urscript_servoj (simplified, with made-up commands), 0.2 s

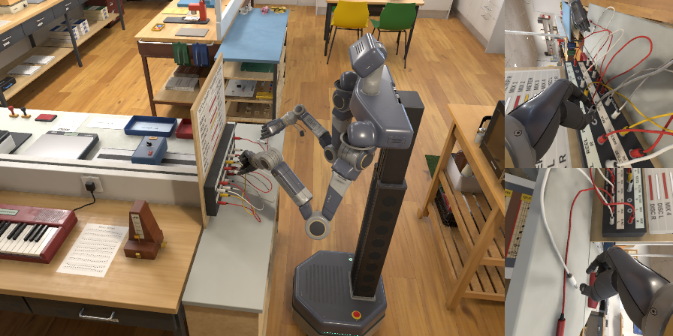R joints 48 7 3 95 55 -77 -121, 463 -411 47, 64 -32 -70, 54 83 12, 12, tips 15 28 124, 15 66 125, 6 43 74, -10 40 65, -21 39 59. L joints 41 36 -54 111 51 -74 -72, 519 91 195, 70 0 -71, 1 100 0, 0, tips 12 -36 124, 16 -58 125, 7 -45 63, -10 -43 56, -22 -42 51. Torso joints 665. Base. Camera 316 1390 1222, 9 -79 -61, -99 -11 -1
right: servoj([0.8359, 0.1273, 0.0526, 1.6663, 0.9663, -1.3517, -2.1191])
right: rq_move(222)
right: set_thumb([0.015, 0.028, 0.124])
right: set_index([0.015, 0.066, 0.125])
right: set_middle([0.006, 0.043, 0.074])
right: set_ring([-0.010, 0.040, 0.065])
right: set_little([-0.021, 0.039, 0.059])
left: servoj([0.7228, 0.6337, -0.9353, 1.9392, 0.8896, -1.2975, -1.2561])
left: rq_move(254)
left: set_thumb([0.012, -0.036, 0.124])
left: set_index([0.016, -0.058, 0.125])
left: set_middle([0.007, -0.045, 0.063])
left: set_ring([-0.010, -0.043, 0.056])
left: set_little([-0.022, -0.042, 0.051])
set_torso([0.665])
set_base([0.000, 0.000, 0.0000])

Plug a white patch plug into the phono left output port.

right: servoj([0.8354, 0.1210, 0.0537, 1.6714, 0.9699, -1.3411, -2.1181])
right: set_thumb([0.016, 0.027, 0.125])
right: set_middle([0.006, 0.044, 0.074])
left: servoj([0.7291, 0.5964, -0.9516, 1.8876, 0.8801, -1.2435, -1.3238])
left: rq_move(255)
left: set_thumb([0.015, -0.054, 0.117])
left: set_index([0.019, -0.042, 0.119])
left: set_middle([0.007, -0.045, 0.062])
set_base([0.000, 0.000, -0.0002])
